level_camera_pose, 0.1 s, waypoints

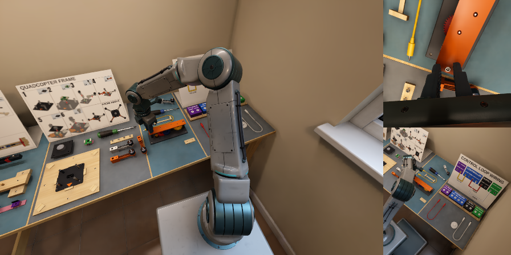R -218 568 490, -1 100 1, 75 1 -66, 18. Base. Camera 643, 0 75 66, 100 0 0
R446642372499600501575501434018 B500500500

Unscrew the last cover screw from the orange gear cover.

R446642372500600502518502402018
